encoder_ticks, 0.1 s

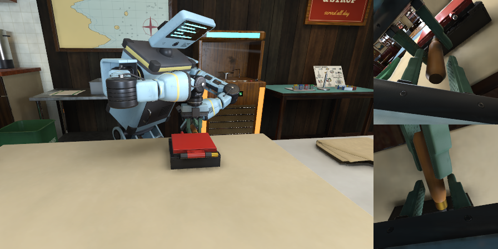R joints 118 42 -89 123 89 -91 -52, 420 -157 50, 0 0 -100, 74 67 0, 38. L joints 102 10 -119 122 -37 -74 -128, 397 -131 46, 68 -74 -1, -43 -39 -81, 38. Torso joints 371. Base. Camera 901 -883 373, -55 77 -32, 81 59 0
3391,2531,1038,3443,3058,1017,1454,38,3208,2166,700,3433,1629,1209,590,38,371,0,0,2048

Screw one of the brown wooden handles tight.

3391,2531,1038,3443,3058,1017,1454,38,3133,2202,769,3434,1611,1267,771,38,371,0,0,2048
